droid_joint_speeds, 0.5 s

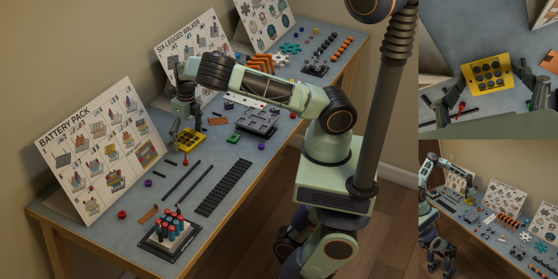R joints -24 65 -60 100 67 59 -42, 516 -150 13, 0 0 -100, -36 -93 0, 126. Torso joints 405. Base. Camera 46 1272 1173, 21 -76 -61, -96 -27 1

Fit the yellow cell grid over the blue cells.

[0.00, 0.00, 0.00, 0.00, 0.00, 0.00, -0.01, 0.25, 0.000, 0.000, 0.000, 0.000]
